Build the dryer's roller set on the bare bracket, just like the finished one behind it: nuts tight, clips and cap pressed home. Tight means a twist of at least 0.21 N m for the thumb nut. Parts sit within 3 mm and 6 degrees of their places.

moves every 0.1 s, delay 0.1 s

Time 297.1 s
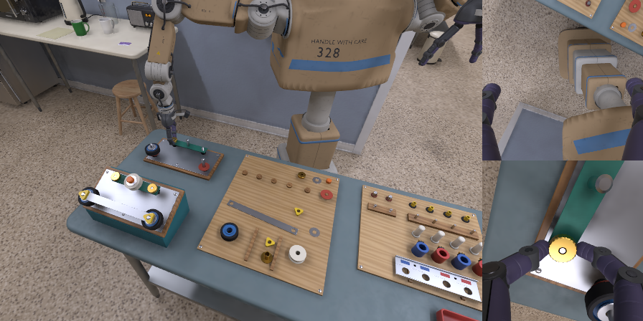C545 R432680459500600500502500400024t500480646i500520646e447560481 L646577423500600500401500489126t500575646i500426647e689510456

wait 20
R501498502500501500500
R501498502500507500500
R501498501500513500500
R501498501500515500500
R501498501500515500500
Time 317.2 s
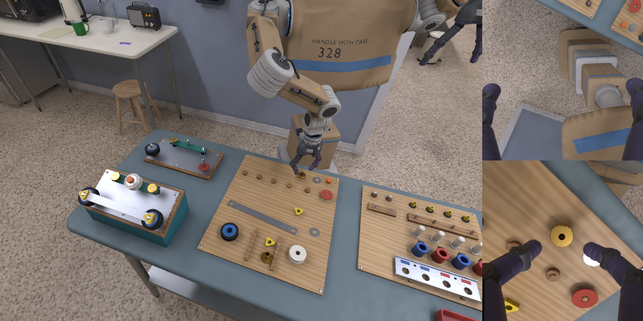C545 R562679414500600500595500531043t500470646i500529646e520577402 L646577423500600500401500489126t500575646i500426647e689510457

hold
R499499501
R498499501
R497499501
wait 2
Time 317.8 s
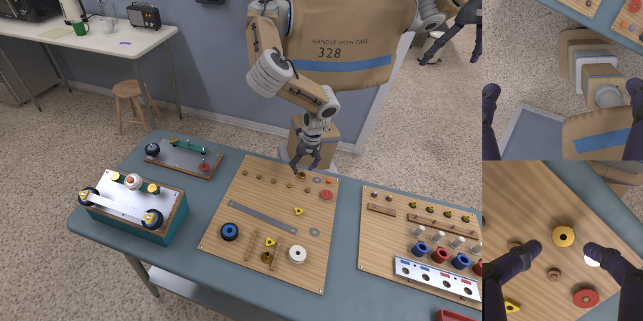C545 R561679414500600500595500531043t500470646i500529646e520577402 L646577423500600500401500489126t500575646i500426647e689510457

R499503502
R499508502
R499511502
R499511501
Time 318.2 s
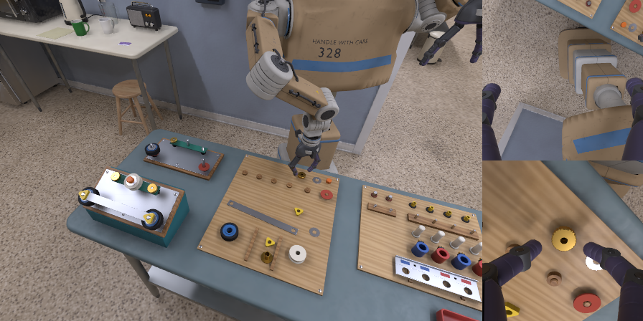C545 R561683414500600500595500531043t500470646i500529646e520580403 L646577423500600500401500489126t500575646i500426647e689510457

R500511501
R500509501
R500504501
hold
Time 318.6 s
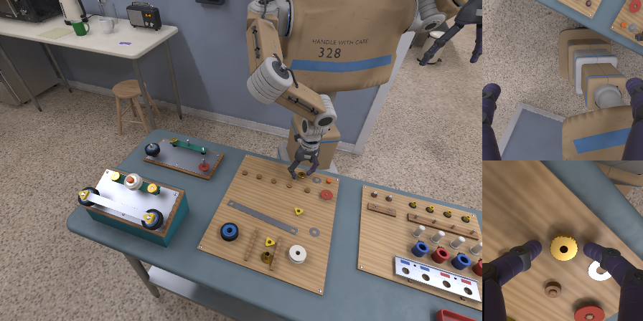C545 R561687414500600500595500531043t500470646i500529646e521583403 L646577423500600500401500489126t500575646i500426647e689510457

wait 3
Rt500505500i500496500
hold
Rt500505500i500496500
Rt500505500i500496500
